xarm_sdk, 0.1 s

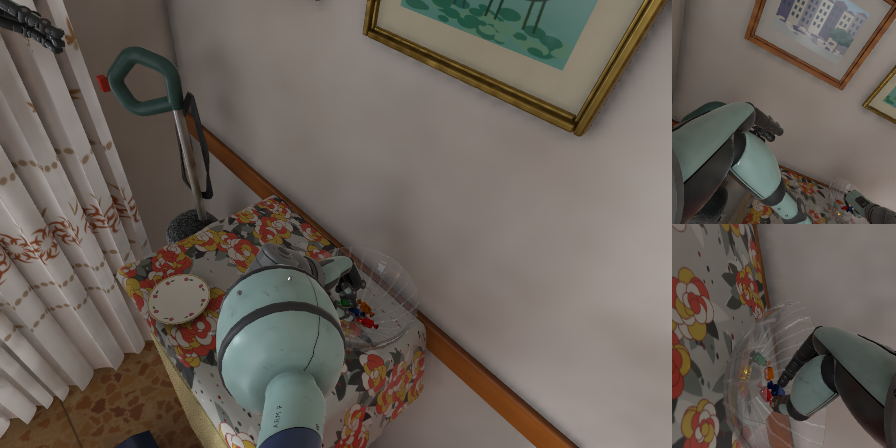R 683 -164 956, 29 -51 -81, 87 50 0, 4, tips 14 33 124, 16 60 126, 7 44 66, -10 42 59. L 436 286 1282, 35 -79 -50, -92 -40 -1, 96, tips 15 12 123, 21 -106 124, 4 -106 125, -13 -107 122. Camera 363 -388 1527, 54 47 -70, 73 -68 10
right.set_servo_cartesian([683.2, -163.7, 956.0, -179.7, 36.1, 120.1])
right.set_gripper_position(38)
right.move_thumb(14.0, 32.6, 124.2)
right.move_index(16.0, 59.5, 125.6)
right.move_middle(6.7, 44.1, 66.2)
right.move_ring(-10.0, 41.7, 58.7)
left.set_servo_cartesian([436.5, 285.7, 1281.9, -178.5, -60.2, -67.9])
left.set_gripper_position(850)
left.move_thumb(15.0, 12.0, 123.1)
left.move_index(21.1, -105.6, 124.2)
left.move_middle(4.0, -106.2, 125.3)
left.move_ring(-12.6, -106.9, 121.5)

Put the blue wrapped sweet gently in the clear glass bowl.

right.set_servo_cartesian([684.8, -167.8, 938.0, -180.0, 36.1, 120.1])
right.set_gripper_position(5)
right.move_thumb(14.4, 37.6, 122.8)
right.move_index(16.6, 54.5, 124.2)
right.move_middle(6.6, 44.2, 65.7)
right.move_ring(-10.0, 41.7, 58.8)
left.set_servo_cartesian([436.0, 286.0, 1282.0, -178.4, -60.4, -68.1])
